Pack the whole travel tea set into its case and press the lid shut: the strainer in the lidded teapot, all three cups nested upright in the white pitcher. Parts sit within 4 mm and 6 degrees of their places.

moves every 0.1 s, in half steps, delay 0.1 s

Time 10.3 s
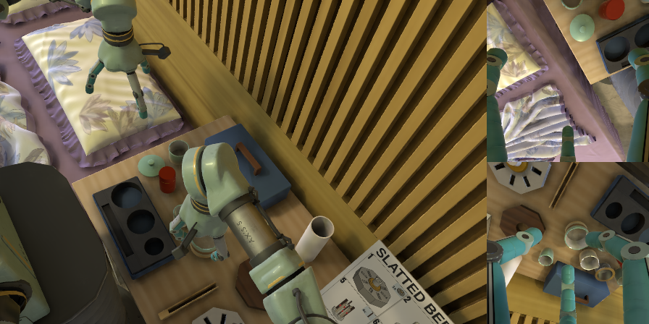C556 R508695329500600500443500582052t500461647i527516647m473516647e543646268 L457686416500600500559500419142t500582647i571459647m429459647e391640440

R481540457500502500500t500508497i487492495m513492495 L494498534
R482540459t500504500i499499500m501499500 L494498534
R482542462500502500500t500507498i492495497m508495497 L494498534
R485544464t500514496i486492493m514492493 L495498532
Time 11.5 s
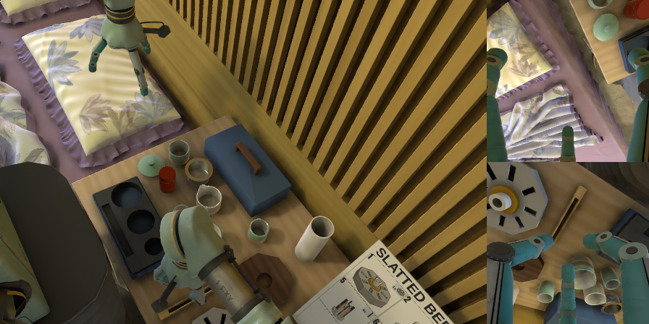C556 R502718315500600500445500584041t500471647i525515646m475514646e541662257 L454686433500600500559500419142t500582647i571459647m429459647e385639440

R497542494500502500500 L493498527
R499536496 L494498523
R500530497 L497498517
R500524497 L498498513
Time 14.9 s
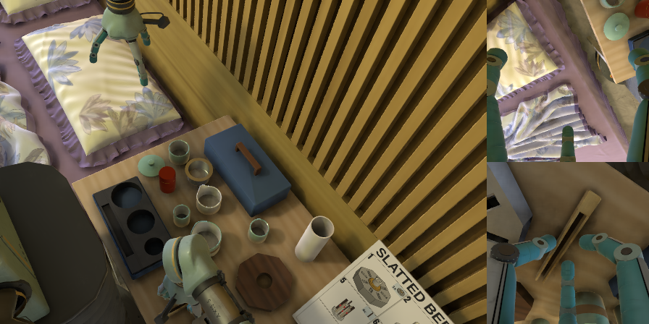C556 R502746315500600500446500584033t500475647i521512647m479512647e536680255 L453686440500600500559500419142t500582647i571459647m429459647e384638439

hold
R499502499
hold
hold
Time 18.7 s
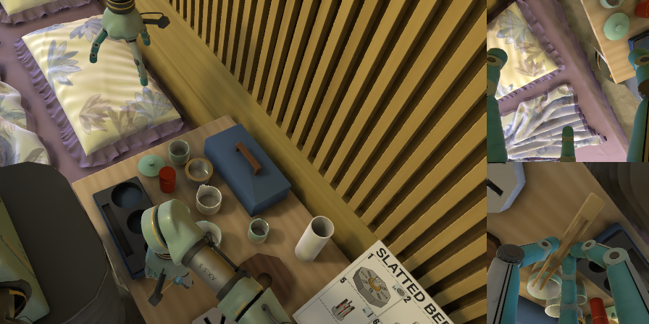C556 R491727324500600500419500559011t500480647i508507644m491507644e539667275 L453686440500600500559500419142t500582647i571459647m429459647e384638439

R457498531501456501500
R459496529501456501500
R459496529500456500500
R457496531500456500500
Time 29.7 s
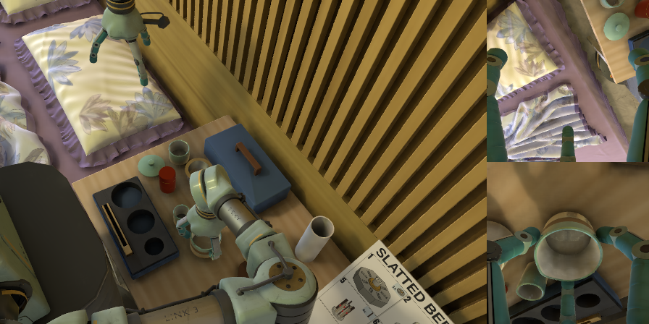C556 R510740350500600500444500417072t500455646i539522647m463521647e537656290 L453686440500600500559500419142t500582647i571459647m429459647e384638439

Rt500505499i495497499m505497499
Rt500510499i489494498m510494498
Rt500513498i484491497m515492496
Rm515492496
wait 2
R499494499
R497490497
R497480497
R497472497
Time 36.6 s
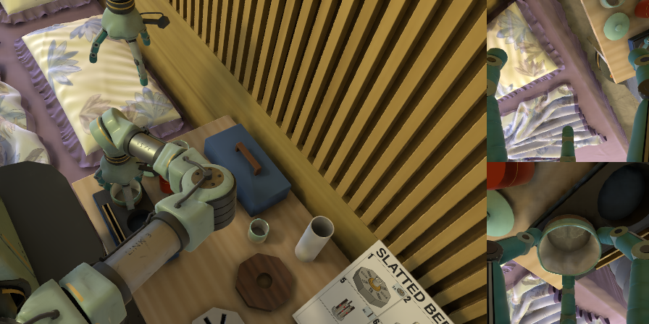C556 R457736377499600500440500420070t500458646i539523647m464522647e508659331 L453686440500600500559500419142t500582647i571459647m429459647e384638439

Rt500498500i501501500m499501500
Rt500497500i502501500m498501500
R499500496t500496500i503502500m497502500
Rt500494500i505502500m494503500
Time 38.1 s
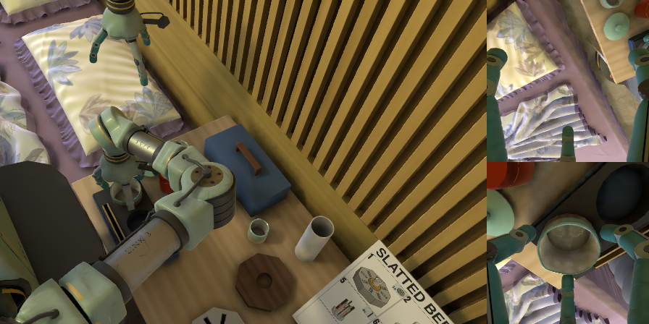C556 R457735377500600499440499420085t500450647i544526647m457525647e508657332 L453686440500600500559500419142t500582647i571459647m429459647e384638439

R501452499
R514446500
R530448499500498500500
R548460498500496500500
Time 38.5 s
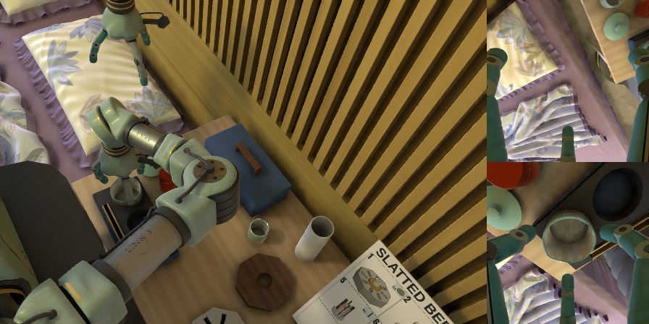C556 R459727378500600499441500420085t500450647i544526647m457525647e510652331 L453686440500600500559500419142t500582647i571459647m429459647e384638439

R564474496501494501500
R572486496500492500500
R575492499500492500500
R575496499500492500500
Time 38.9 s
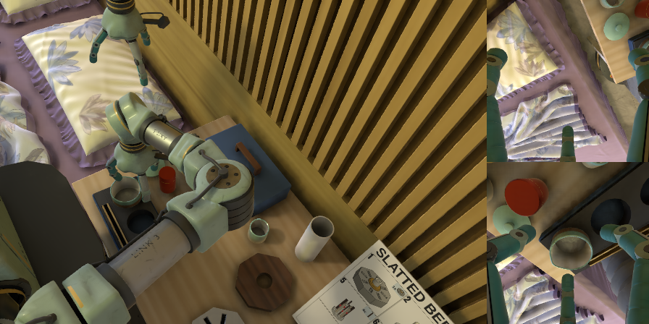C556 R470724378500600499444499417085t500450647i544526647m457525647e515648326 L453686440500600500559500419142t500582647i571459647m429459647e384638439

R575498502500494500500
R576498501501494499500
R575498499500494500500
R576496498500492500500
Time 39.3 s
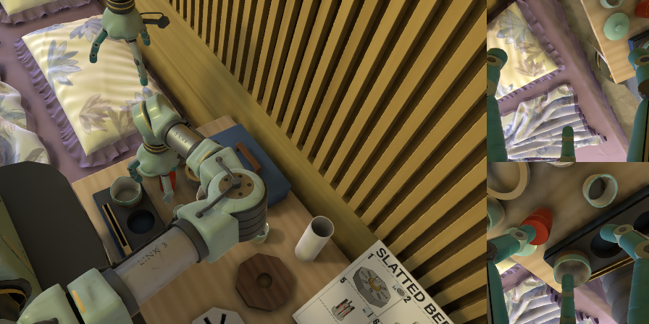C556 R482724378500600500447499415085t500450647i544526647m457525647e520647321 L453686440500600500559500419142t500582647i571459647m429459647e384638439

R576496498500492500500
R579496498501492499500
R581498499501494499500
R579500501501494499500
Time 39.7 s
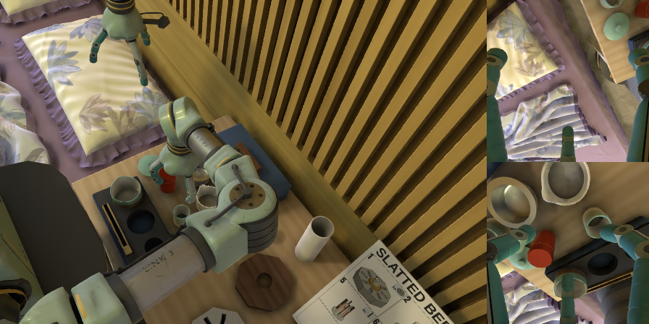C556 R495724379500600500451500413085t500450647i544526647m457525647e524646317 L453686440500600500559500419142t500582647i571459647m429459647e384638439

R576502501500494500500
R569516499500494500500
R559530498500494500500
R541548496
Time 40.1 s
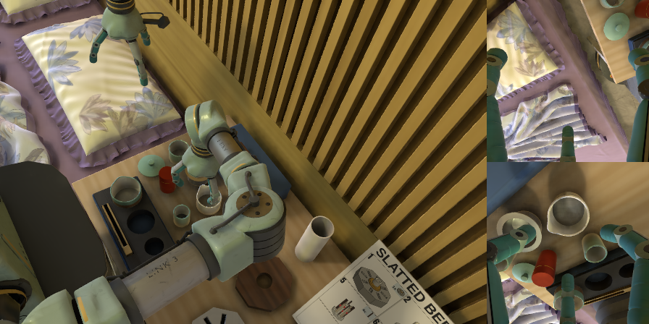C556 R506725379500600500453499412085t500450647i544526647m457525647e526646314 L453686440500600500559500419142t500582647i571459647m429459647e384638439

R523560497
R509562497
R501558499
R500548497
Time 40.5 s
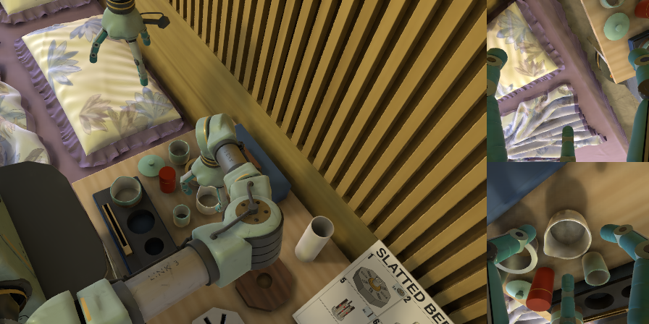C556 R510736379500600499454499411085t500450647i544526647m457525647e525654314 L453686440500600500559500419142t500582647i571459647m429459647e384638439

R499538496
R499526496
R499518496
hold
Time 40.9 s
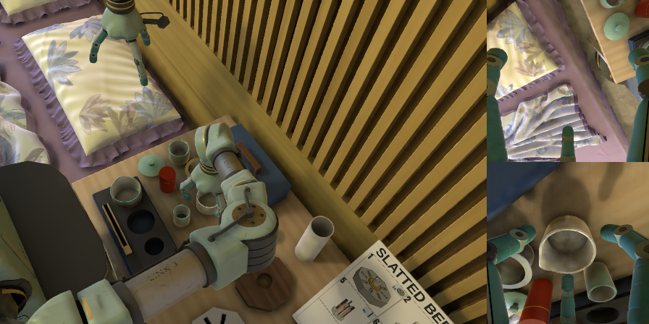C556 R510742379500600499454499411085t500450647i544526647m457525647e525658314 L453686440500600500559500419142t500582647i571459647m429459647e384638439

hold
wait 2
Rt500505500i496498500m504498500
hold
Rt500505500i496498500m504498500
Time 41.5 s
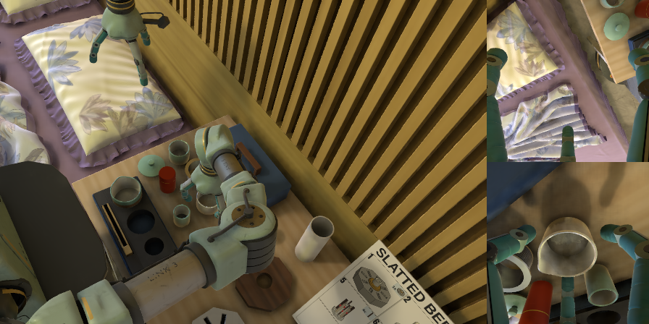C556 R510742379500600499454499411081t500452647i542525647m458524647e524658314 L453686440500600500559500419142t500582647i571459647m429459647e384638439

Rt500505500i496497500m504497500
Rt500505500i496497500m504497500
Rt500505500i495497500m505497500
Rt500505500i495497500m505498500
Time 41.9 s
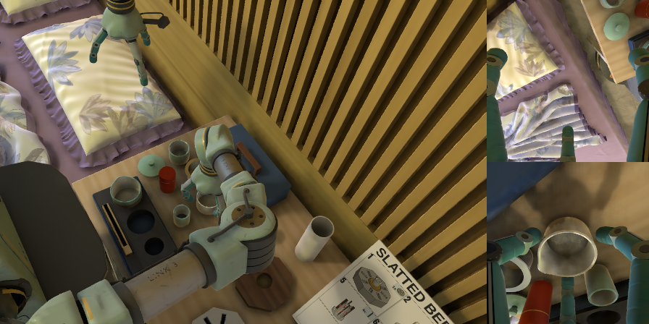C556 R510742379500600499454499411069t500458647i538522647m463521647e524658314 L453686440500600500559500419142t500582647i571459647m429459647e384638439

Rt500501500i495497500m505497500
Rt500499500i498499500m505497500
Ri500500499m505497500
Rt500511497i487492496m512494496
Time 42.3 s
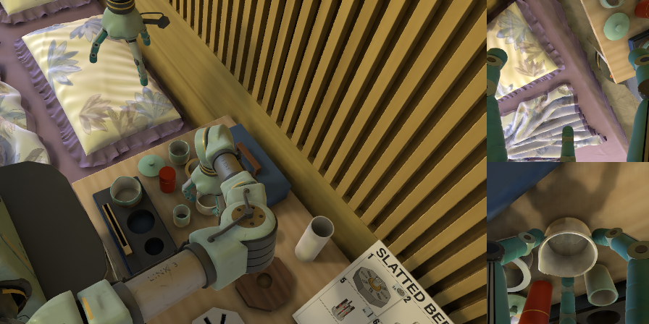C556 R510742379500600499454499411064t500459647i535520647m467518647e524658314 L453686440500600500559500419142t500582647i571459647m429459647e384638439

Rt500522494i474485490m524487490
Rt500529490i465480484m532482483
hold
Rm531481484
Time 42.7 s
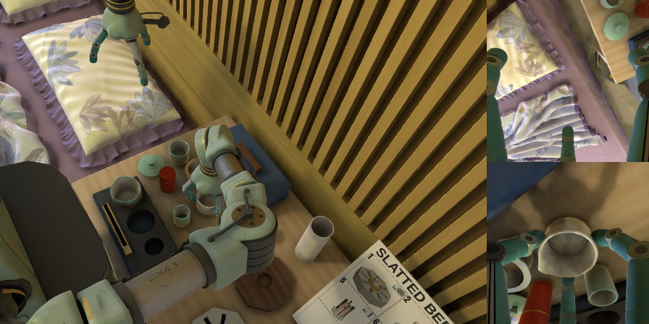C556 R510743379500600499454499411059t500462646i533520646m469518646e524658314 L453686440500600500559500419142t500582647i571459647m429459647e384638439

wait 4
R499492499
R497488497
R497482497
R497476497
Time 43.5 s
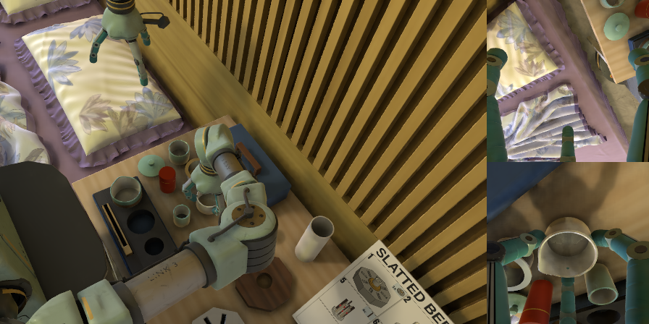C556 R510742379500600500454499411059t500462646i533520646m469518646e524658314 L453686440500600500559500419142t500582647i571459647m429459647e384638439

R500466497
R500456497
R500446497
R499442496
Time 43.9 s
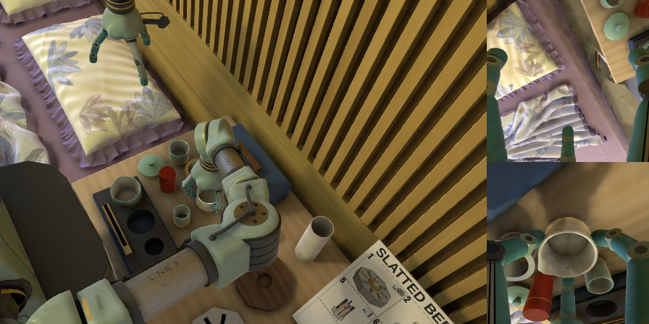C556 R510737379500600500454500411059t500462646i533520646m469518646e525655314 L453686440500600500559500419142t500582647i571459647m429459647e384638439

R494438494
R485440490
R469452483
R455466474
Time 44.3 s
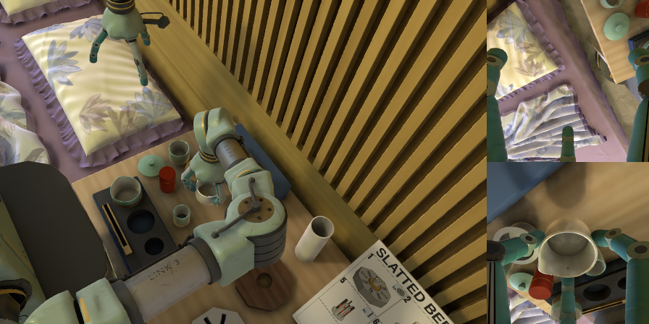C556 R508727378500600500454500411059t500462646i533520646m469518646e527647313 L453686440500600500559500419142t500582647i571459647m429459647e384638439

R447482471500502500500
R442490470
R442494470
R441494468500502500500
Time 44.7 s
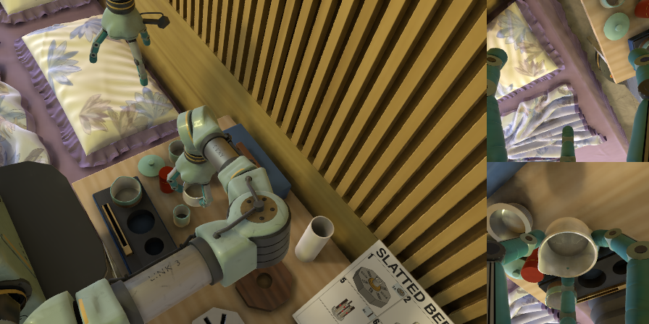C556 R500725374500600500454500411059t500462646i533520646m469518646e527645312 L453686440500600500559500419142t500582647i571459647m429459647e384638439

R441494468
R440496467500502500500
R440498467499502501500
R441498468
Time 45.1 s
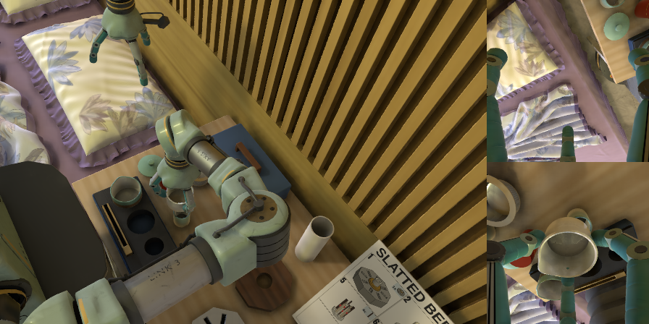C556 R489724369500600500453500412059t500462646i533520646m469518646e527645313 L453686440500600500559500419142t500582647i571459647m429459647e384638439

R442498470499502501500
R442498470500502500500
R442498470
R442498470500502500500
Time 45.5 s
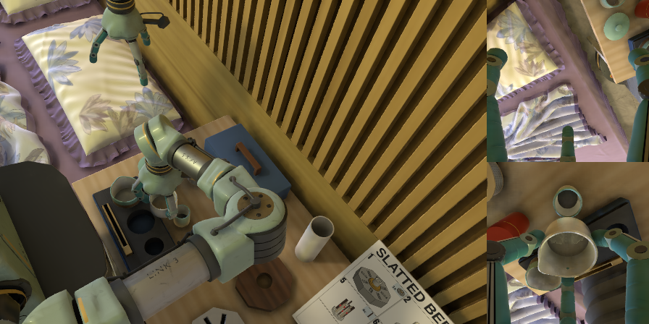C556 R480725364500600499452500412059t500462646i533520646m469518646e526646314 L453686440500600500559500419142t500582647i571459647m429459647e384638439

R444502471
R447510474500502500500
R456520478
R468528484
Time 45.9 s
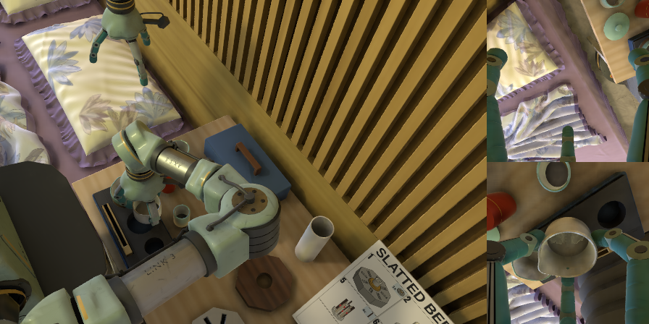C556 R471726361500600499451499413059t500462646i533520646m469518646e523649317 L453686440500600500559500419142t500582647i571459647m429459647e384638439

R480530488
R489528494
R496520496
R497514497
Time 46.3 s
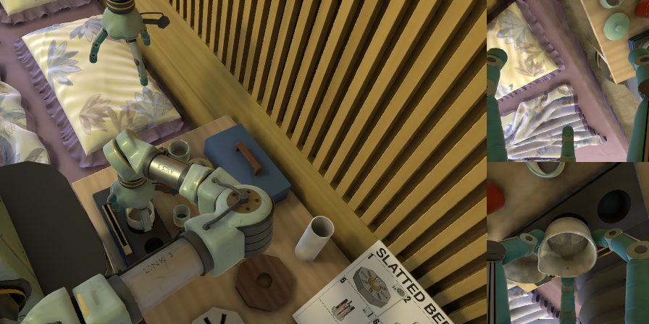C556 R469731360500600499451499413059t500462646i533520646m469518646e522652318 L453686440500600500559500419142t500582647i571459647m429459647e384638439

hold
hold
R500498497
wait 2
R501498496
R501500496
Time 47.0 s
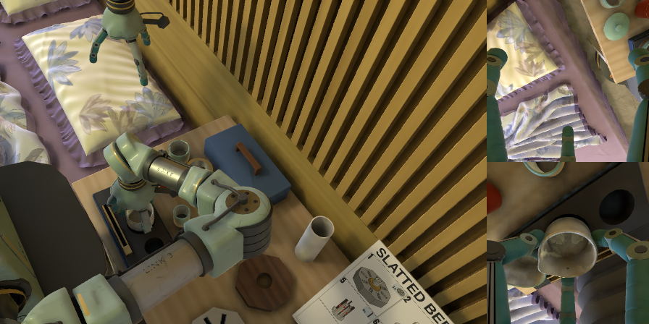C556 R469732359500600499451499413059t500462646i533520646m469518646e522653318 L453686440500600500559500419142t500582647i571459647m429459647e384638439

R500502494
hold
R499502496
R500504497
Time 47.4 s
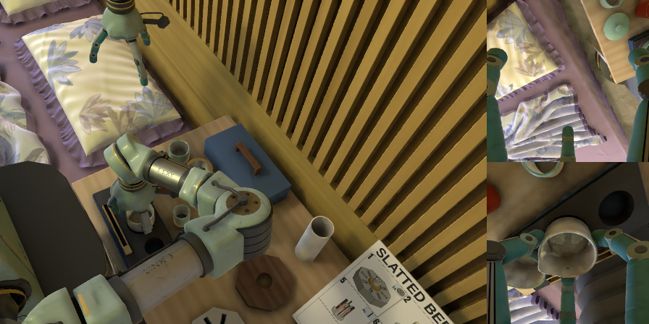C556 R469733359500600499451499413059t500462646i533520646m469518646e522654318 L453686440500600500559500419142t500582647i571459647m429459647e384638439

R500506497
R500510497
R500512497
R500512497i468479484m530481485
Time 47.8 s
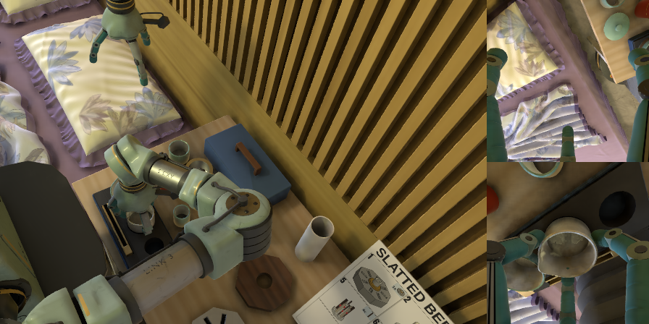C556 R469735359500600499451499413059t500462646i533520646m469518646e522655318 L453686440500600500559500419142t500582647i571459647m429459647e384638439

R500512497
R499512499
R499514499
R500512497
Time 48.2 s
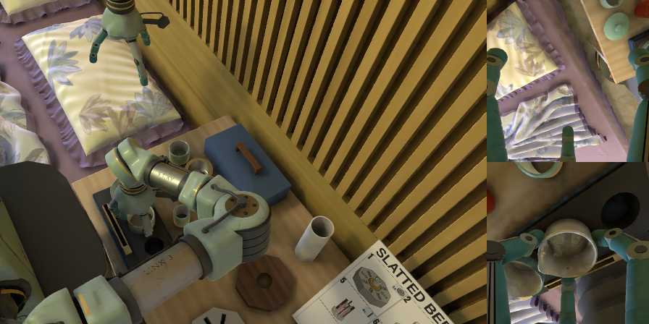C556 R469737359500600499451499413059t500462646i533519646m469518646e522656318 L453686440500600500559500419142t500582647i571459647m429459647e384638439

R500510497
R500506497
R500504497
hold
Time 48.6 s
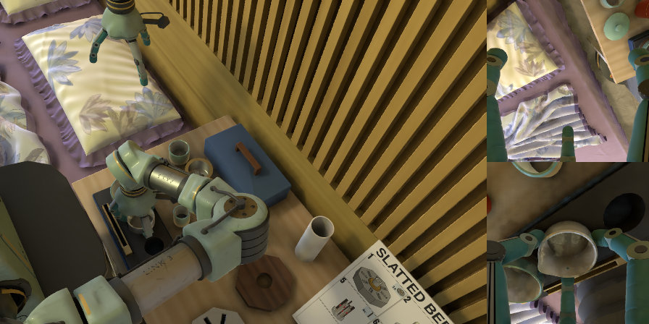C556 R469739359500600499451499413059t500462646i533519646m469518646e522658318 L453686440500600500559500419142t500582647i571459647m429459647e384638439

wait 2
Rt500521493i475484489m523486490
Rt500507498i491494498m508495498
Rt500499500i501500500m499500500
Rt500498500i502501500m498501500
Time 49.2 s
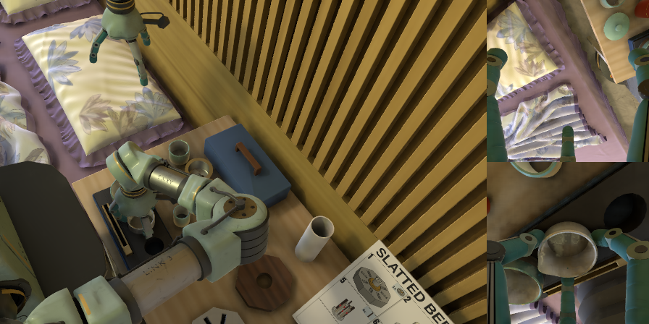C556 R469739359500600499451499413060t500461646i533520646m469518646e522658318 L453686440500600500559500419142t500582647i571459647m429459647e384638439

Rt500497500i503501500m498501500
Rt500496500i503502500m497502500
Rt500496500i503502500m495503500
Rt500498500i502501500
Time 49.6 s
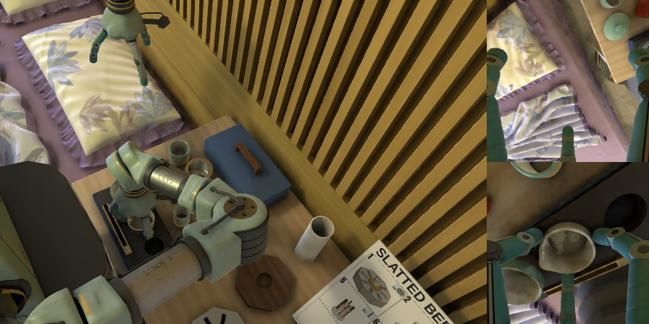C556 R469739359500600499451499413067t500458646i536521647m466520647e522658318 L453686440500600500559500419142t500582647i571459647m429459647e384638439

hold
hold
R500496497
R500492497
R500484497
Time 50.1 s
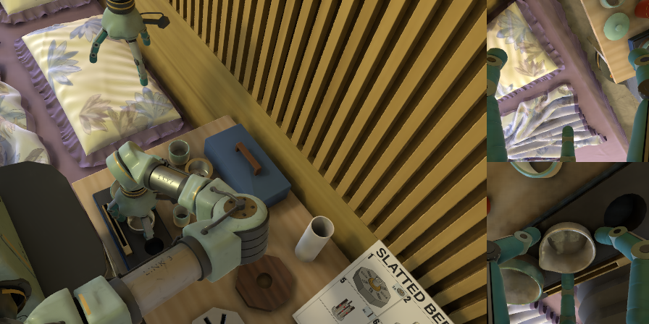C556 R469739359500600499451499413072t500456646i538522647m462522647e522658318 L453686440500600500559500419142t500582647i571459647m429459647e384638439

R499474499
R500464497
R500454497
R500446497
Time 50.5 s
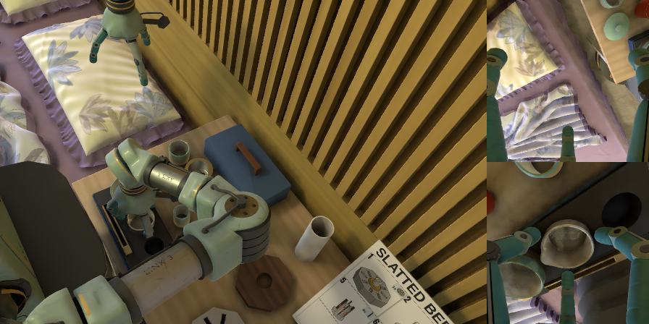C556 R469736359500600499451499413072t500456646i538522647m462522647e522656318 L453686440500600500559500419142t500582647i571459647m429459647e384638439

R500440500
R504440510
R508444523
R515460536500498500500
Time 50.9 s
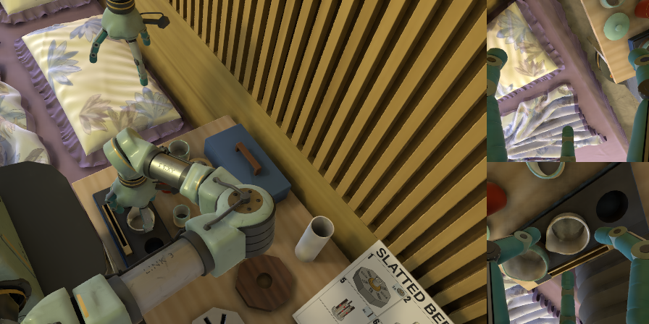C556 R470727360500600499451500413072t500456646i538522647m462522647e523650318 L453686440500600500559500419142t500582647i571459647m429459647e384638439

R519476545
R524490553500496500500
R523496555
R523498558501496501500
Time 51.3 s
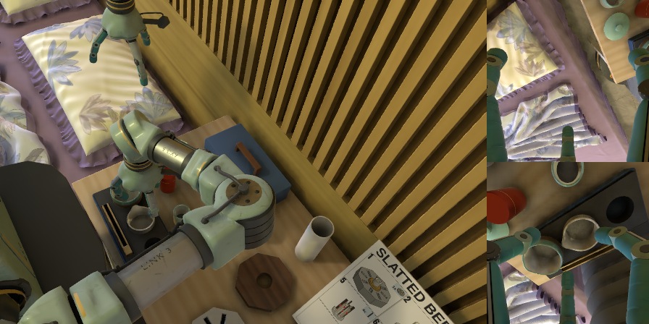C556 R473723368500600499452499412072t500456646i538522647m462522647e521646320 L453686440500600500559500419142t500582647i571459647m429459647e384638439

R523496558503496500500
R526496558503496500500
R526496558501496499500
R526498558
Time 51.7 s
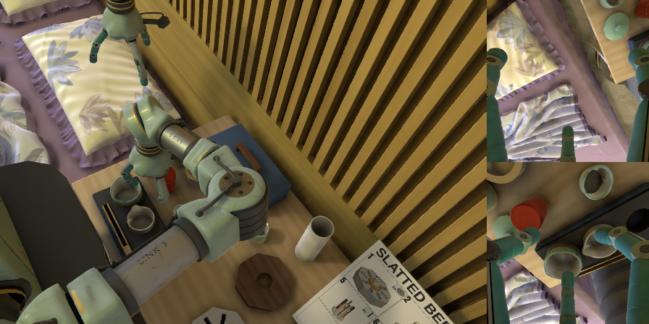C556 R477723378500600500454499411072t500456646i538522647m462522647e518646324 L453686440500600500559500419142t500582647i571459647m429459647e384638439

R523500555500496500500
R521510550
R518526541
R512542527
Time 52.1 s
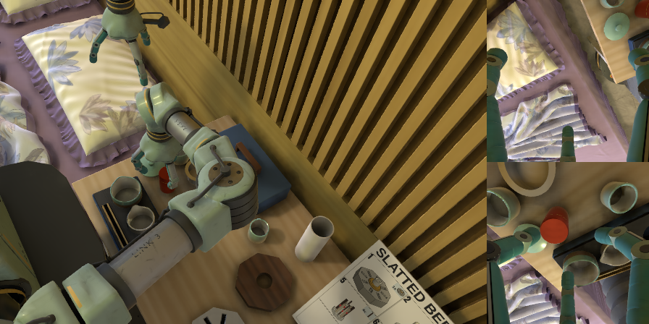C556 R481724387500600499456499410072t500456646i538522647m462522647e514647328 L453686440500600500559500419142t500582647i571459647m429459647e384638439

R507552513
R501552504
R499550499
R500542497
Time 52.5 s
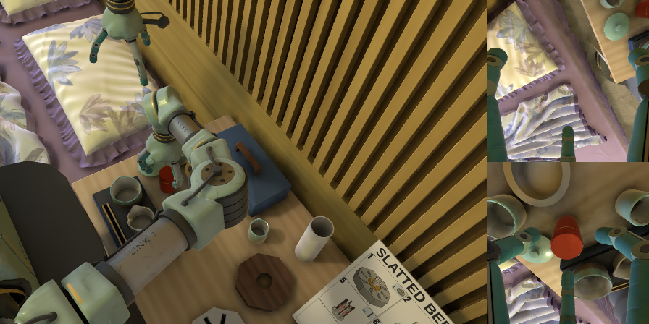C556 R482732390500600499456499410072t500456646i538522647m462522647e512653329 L453686440500600500559500419142t500582647i571459647m429459647e384638439

R499534499
R499522499
R499514499
hold
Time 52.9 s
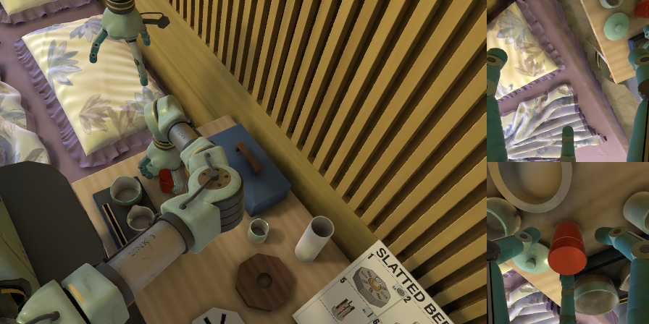C556 R482738390500600499456499410072t500456646i538522647m462522647e511657330 L453686440500600500559500419142t500582647i571459647m429459647e384638439

R497502497
hold
R499498496
hold
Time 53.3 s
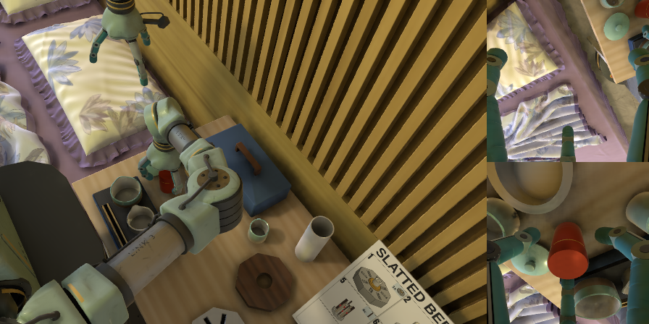C556 R482739390500600499456499410072t500456646i538522647m462522647e511657330 L453686440500600500559500419142t500582647i571459647m429459647e384638439

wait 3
R500496497
hold
hold
Rt500505500i496497500m504498500
hold
Ri496498500m504498500
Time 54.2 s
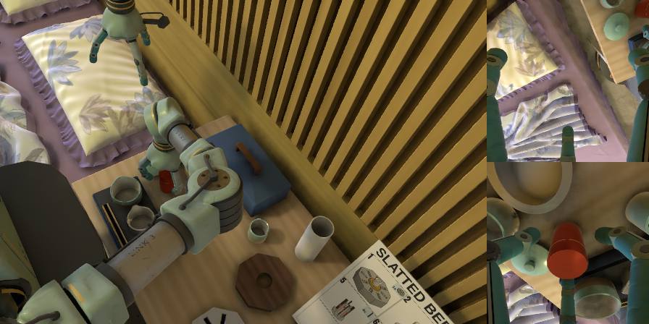C556 R482738390500600499456499410069t500458646i537521647m463521647e511657330 L453686440500600500559500419142t500582647i571459647m429459647e384638439

Rt500504500i495498500m504498500
Rt500504500i495498500m504497500
Rt500504500i496497500m504497500
Rt500504500i496497500m504497500
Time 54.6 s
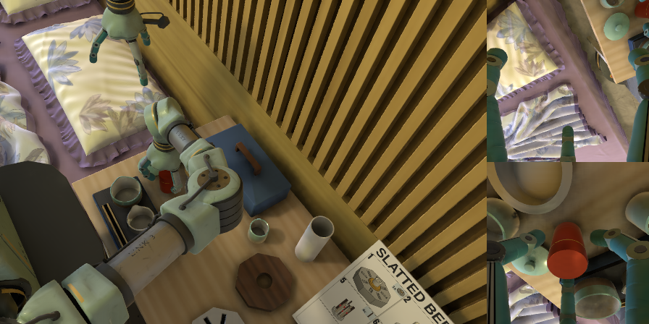C556 R482738390500600499456499410059t500462646i532519647m467519647e511657329 L453686440500600500559500419142t500582647i571459647m429459647e384638439

Rt500504500i496497500m504498500
Rt500504500i495498500m504498500
Rt500504500i495498500m504498500
Rt500504500i495498500m504498500
